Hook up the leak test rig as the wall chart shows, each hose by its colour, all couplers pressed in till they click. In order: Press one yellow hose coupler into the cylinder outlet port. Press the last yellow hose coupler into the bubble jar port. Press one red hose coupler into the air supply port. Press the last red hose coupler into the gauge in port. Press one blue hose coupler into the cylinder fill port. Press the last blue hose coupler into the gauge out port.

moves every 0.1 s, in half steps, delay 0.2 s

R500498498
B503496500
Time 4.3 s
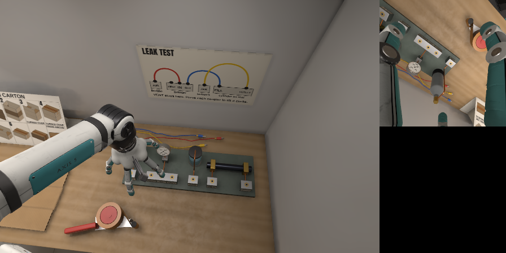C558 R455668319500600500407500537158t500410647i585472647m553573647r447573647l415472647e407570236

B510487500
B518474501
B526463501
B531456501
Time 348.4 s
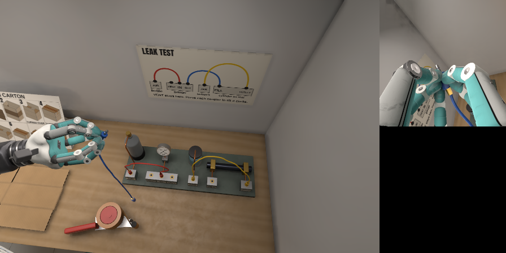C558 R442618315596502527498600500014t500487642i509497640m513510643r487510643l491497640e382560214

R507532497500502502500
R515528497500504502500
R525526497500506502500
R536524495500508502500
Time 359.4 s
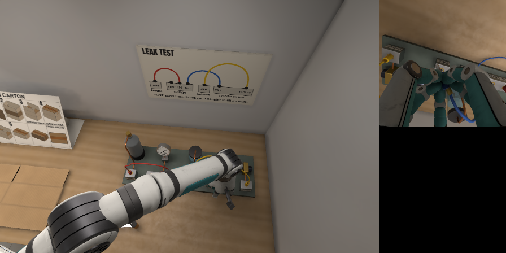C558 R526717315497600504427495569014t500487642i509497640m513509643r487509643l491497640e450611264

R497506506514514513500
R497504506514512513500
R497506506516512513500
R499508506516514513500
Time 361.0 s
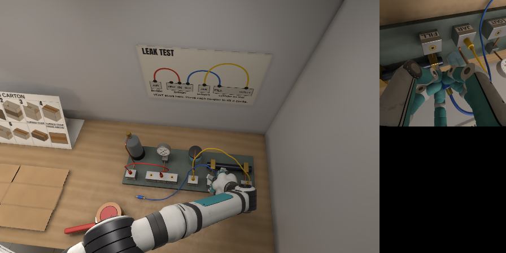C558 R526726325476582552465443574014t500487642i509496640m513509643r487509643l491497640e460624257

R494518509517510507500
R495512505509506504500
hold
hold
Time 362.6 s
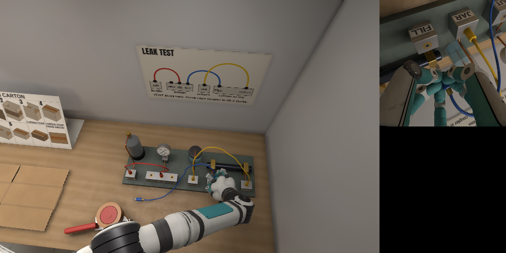C558 R525731329476571566476430567014t500487642i509496640m513509643r487509643l491497640e461628255

R497522506512508502500
hold
R498500500
R498498500500500500500
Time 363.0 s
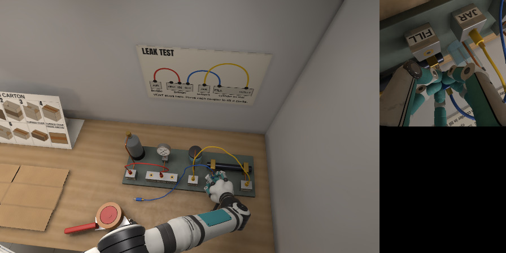C558 R524737330479564574482423561014t500487642i509496640m513509643r487509643l491497640e463634254

hold
hold
hold
hold
hold
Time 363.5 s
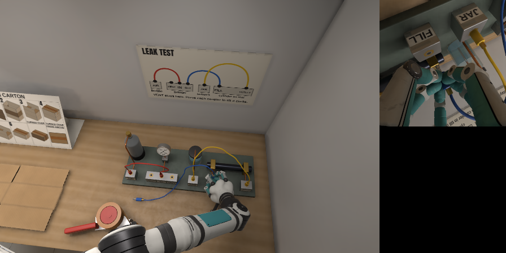C558 R524737330478564574482423561014t500487642i509496640m513509643r487509643l491497640e463634254

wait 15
R496500497
R496504497
R498510498
R500514498
R501514496
R499512496
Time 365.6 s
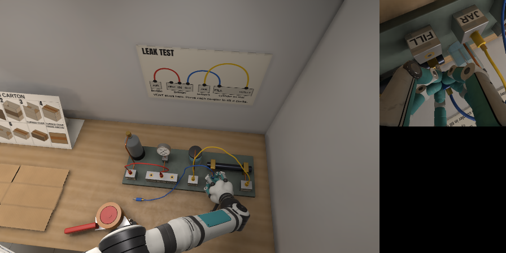C558 R524739330478564574482423561014t500487642i509496640m513509643r487509643l491497640e463635254

R499510496
R498506498
R498502500
hold
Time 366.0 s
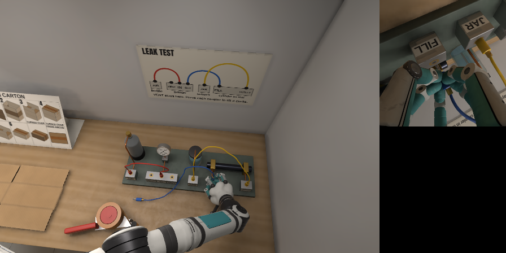C558 R525743329478564574482423561014t500487642i509496640m513509643r487509643l491497640e464639254

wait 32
R498496498
hold
R498498498
R498502500
R498504500
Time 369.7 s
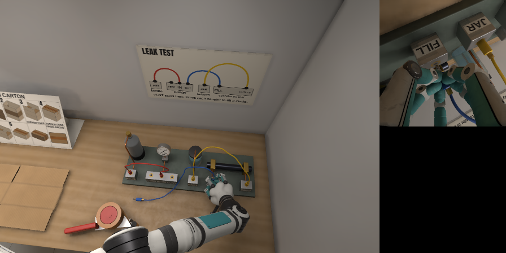C558 R525743329478564574482423561014t500487642i509496640m513509643r487509643l491497640e464639254

R496504499
R496504497
R498504498
R498502498
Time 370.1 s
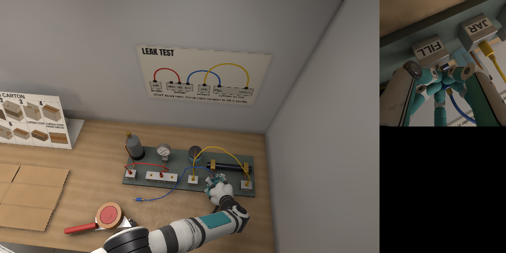C558 R525744329478564574482423561014t500487642i509496640m513509643r487509643l491497640e464640254

R496502499
hold
hold
R498500500
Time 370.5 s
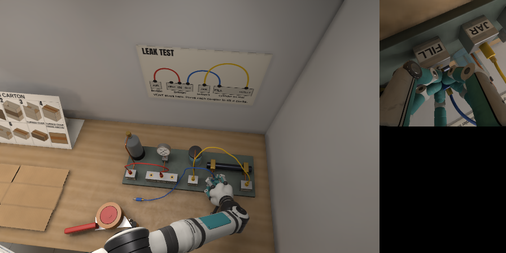C558 R525745329478564574482423561014t500487642i509497640m513509643r487509643l491497640e464641254

hold
hold
hold
hold
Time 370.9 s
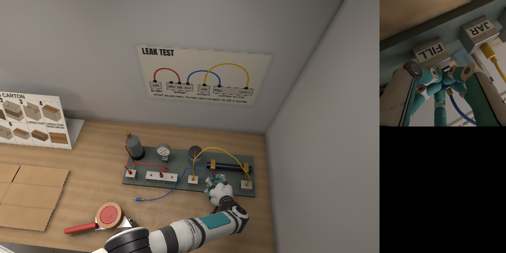C558 R525745329478564574482423561014t500487642i509497640m513509643r487509643l491497640e464641254

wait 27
R498498502
R497498504
hold
hold
hold
hold
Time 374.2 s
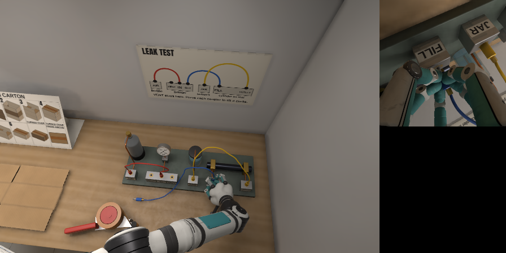C558 R525745329478564574482423561014t500487642i509497640m513509643r487509643l491497640e464641254

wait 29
R498496500
R498494500
R498492498
hold
hold
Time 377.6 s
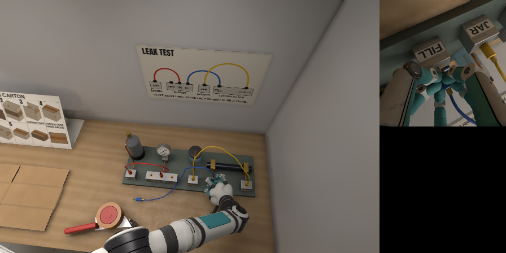C558 R525745329478564574482423561014t500487642i509496640m513509643r487509643l491497640e464641254

R498500500
R498502500
R498504500
R498504500
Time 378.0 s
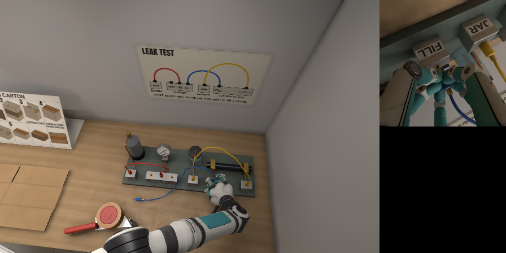C558 R525744329478564574482423561014t500487642i509496640m513509643r487509643l491497640e464641254

hold
hold
hold
hold
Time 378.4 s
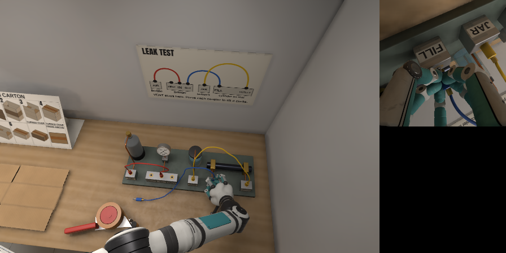C558 R525745329478564574482423561014t500487642i510497640m513509643r487509643l491497640e464642254

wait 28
R496500499496500497500
R496498499491500496500
R498498500485500495500l502501499
R496496499481500494500
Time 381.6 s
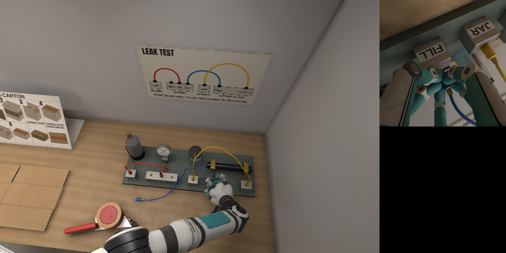C558 R525745329479565573481424562014t500487642i509497640m513509643r487509643l491497639e464641254

R496496499479500494500
R498496502479500494500
R498496502479500494500
R498494502481500494500
